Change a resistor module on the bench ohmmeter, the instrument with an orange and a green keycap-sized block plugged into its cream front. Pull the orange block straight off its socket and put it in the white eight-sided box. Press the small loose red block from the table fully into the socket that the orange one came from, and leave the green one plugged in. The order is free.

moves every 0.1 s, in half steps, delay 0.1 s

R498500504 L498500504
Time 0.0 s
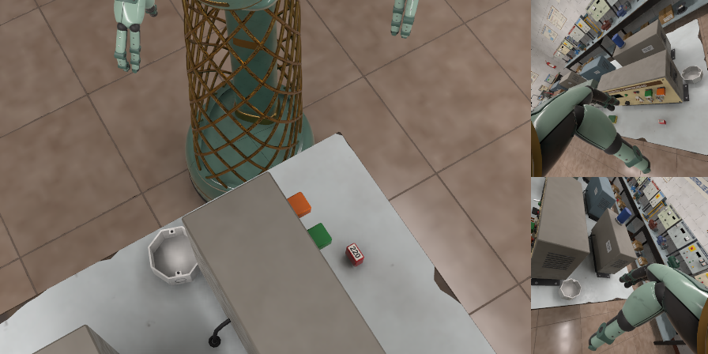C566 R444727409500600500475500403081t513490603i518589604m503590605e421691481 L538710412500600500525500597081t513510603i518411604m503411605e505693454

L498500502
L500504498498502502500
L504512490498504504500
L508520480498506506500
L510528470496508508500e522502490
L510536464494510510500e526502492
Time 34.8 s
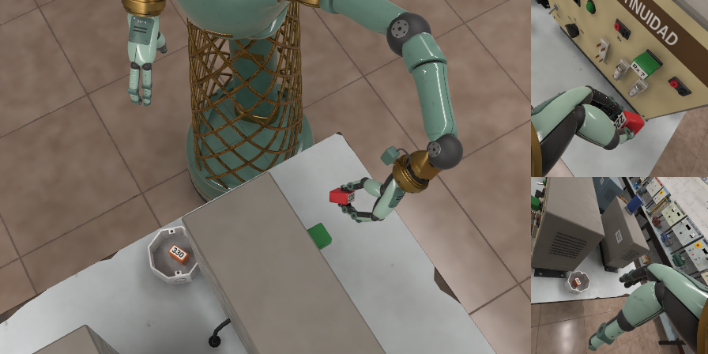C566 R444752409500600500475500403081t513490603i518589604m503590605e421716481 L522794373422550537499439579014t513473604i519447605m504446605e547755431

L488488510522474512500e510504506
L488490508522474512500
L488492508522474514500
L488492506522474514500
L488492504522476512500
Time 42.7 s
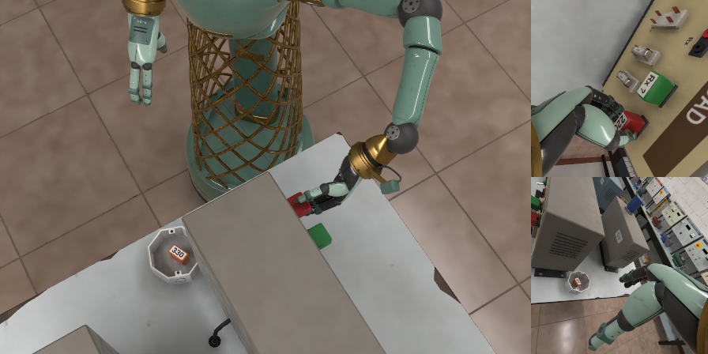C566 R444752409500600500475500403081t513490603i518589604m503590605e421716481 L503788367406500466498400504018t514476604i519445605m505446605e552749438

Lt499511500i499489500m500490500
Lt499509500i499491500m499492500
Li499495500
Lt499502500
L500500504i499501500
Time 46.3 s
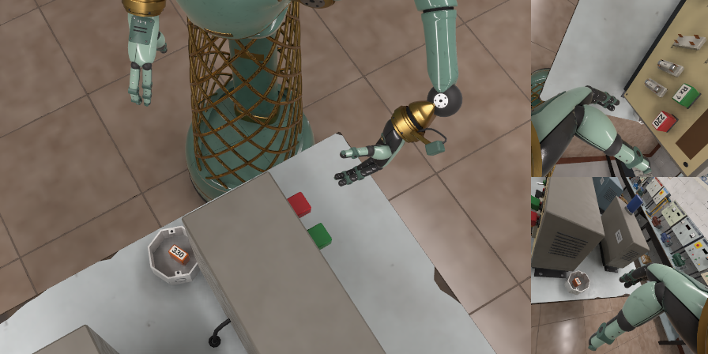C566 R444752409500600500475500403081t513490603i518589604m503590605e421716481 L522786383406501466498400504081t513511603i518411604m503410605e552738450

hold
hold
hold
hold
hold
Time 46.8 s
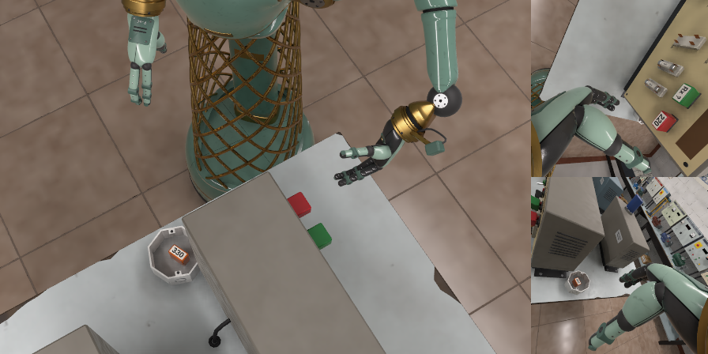C566 R443752409500600500475500403081t513490603i518589604m503590605e421716481 L521786383406501466498400504081t513511603i518411604m503410605e552737450

done
